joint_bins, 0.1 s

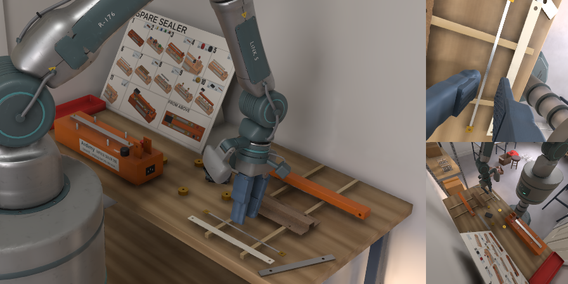R joints 16 46 114 -9 31 -106, 447 -140 55, -21 -3 -98, -97 -14 21, 22. Torso joints 255. Base. Camera -418 -1043 895, 58 67 -47, 77 -64 4

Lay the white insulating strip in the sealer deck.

130 128 133 125 123 129 62 128 128 128 128
